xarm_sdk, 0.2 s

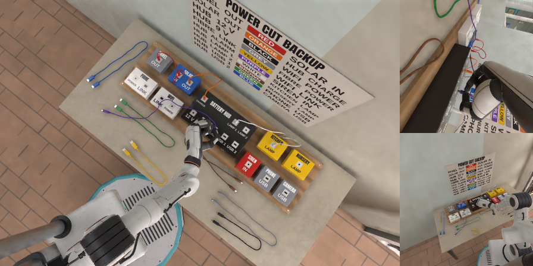R 689 190 108, 91 3 -40, -2 100 1, 0, tips 24 53 155, 26 79 157, 10 64 91, -15 61 80, -31 59 73. Base. Camera 529 49 1277, 7 13 -99, 86 -51 0
arm.set_servo_cartesian([688.8, 190.4, 108.4, 178.2, 66.2, 179.7])
arm.set_gripper_position(0)
arm.move_thumb(24.5, 53.5, 155.3)
arm.move_index(26.5, 78.6, 157.3)
arm.move_middle(9.5, 63.9, 90.7)
arm.move_ring(-14.6, 60.9, 80.5)
arm.move_little(-31.3, 58.7, 73.1)
base.move(0.0, 0.0, 0.0)

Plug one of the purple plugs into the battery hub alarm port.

arm.set_servo_cartesian([688.4, 191.1, 107.6, 178.2, 66.2, 179.8])
arm.set_gripper_position(2)
arm.move_thumb(24.8, 58.5, 153.3)
arm.move_index(27.1, 74.4, 155.2)
arm.move_middle(9.5, 63.9, 90.1)
arm.move_ring(-14.8, 61.1, 80.3)
arm.move_little(-30.7, 58.6, 73.3)
